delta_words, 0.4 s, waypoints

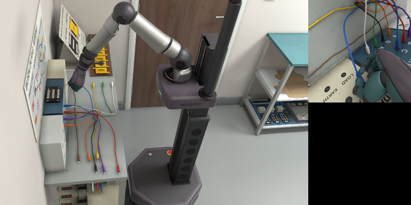R -334 1164 1334, -66 70 27, 18 50 -85, 2, tips 18 35 106, 19 57 108, 6 45 63, -10 43 56, -22 42 51. Base. Camera 1295, 7 68 73, 99 -11 0

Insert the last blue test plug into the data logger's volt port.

R left 7 near 1 close 2t501504498i501496498m500500500r500500500l500499501
